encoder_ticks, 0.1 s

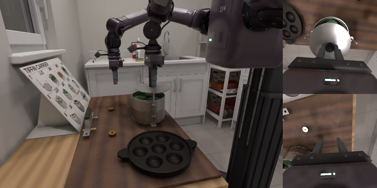R joints 111 27 -127 78 -67 24 -45, 576 -208 916, 0 0 -100, 9 -100 0, 46. L joints 117 12 -111 111 -66 19 20, 384 -3 952, 0 0 -100, 20 -98 0, 29. Torso joints 704. Base. Camera 428 645 1115, 1 -95 -31, -100 0 -2
3309,2354,599,2935,1291,2316,1531,46,3381,2182,785,3314,1293,2268,2279,29,704,0,0,2048

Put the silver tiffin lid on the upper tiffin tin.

3309,2354,599,2935,1291,2316,1531,46,3379,2181,782,3308,1294,2267,2273,23,704,0,0,2048
